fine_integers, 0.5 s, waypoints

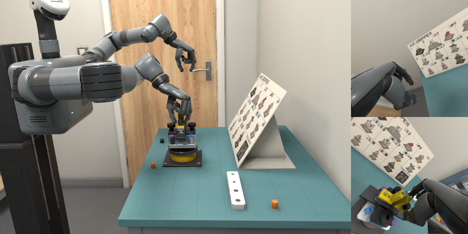R 500 -40 165, -2 -19 -98, 98 -17 2, 10, tips 16 28 123, 25 65 125, 6 45 64, -14 43 56. L 513 294 303, 0 0 -100, -95 -30 0, 12, tips 17 -27 123, 25 -66 125, 6 -44 75, -13 -41 67. Base. Camera 584 -1019 467, -10 95 -28, 99 8 -6
50024,-3970,16498,22977,19240,-2069,1038,1552,2790,12347,2513,6477,12459,560,4479,6361,-1354,4260,5620,51292,29438,30269,25296,-18584,42,1192,1706,-2660,12314,2526,-6623,12481,560,-4383,7474,-1313,-4052,6688,0,0,0

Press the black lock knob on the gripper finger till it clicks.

50047,-3970,17363,22982,19234,-2066,1176,1654,2651,12347,2484,6524,12459,560,4418,7359,-1329,4031,6542,51290,29438,30270,25296,-18584,42,1179,1716,-2668,12316,2494,-6584,12478,560,-4332,7473,-1314,-4052,6698,1,0,-5
